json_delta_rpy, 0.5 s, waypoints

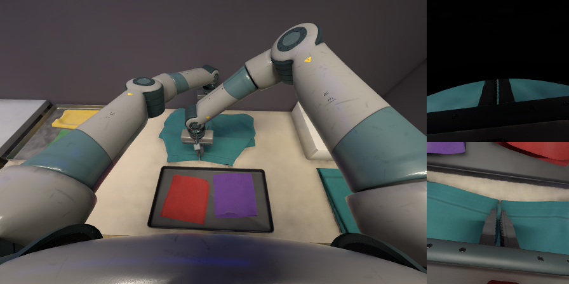R 504 79 16, 1 0 -100, 3 100 0, 9. L 765 40 16, 0 0 -100, 8 -100 0, 4. Base. Camera 127 3 670, 56 2 -83, 3 -100 0

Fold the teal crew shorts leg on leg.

{"right": {"position": {"x": -1.9, "y": -0.8, "z": 21.3}, "rotation": {"roll": -0.3, "pitch": 0.5, "yaw": 0.3}, "grip": 0.04}, "left": {"position": {"x": 0.5, "y": -0.4, "z": 19.4}, "rotation": {"roll": 0.3, "pitch": 0.1, "yaw": 0.1}, "grip": 0.00}, "base": {"forward": 0.0, "left": -0.5, "turn_left": 0.0}}
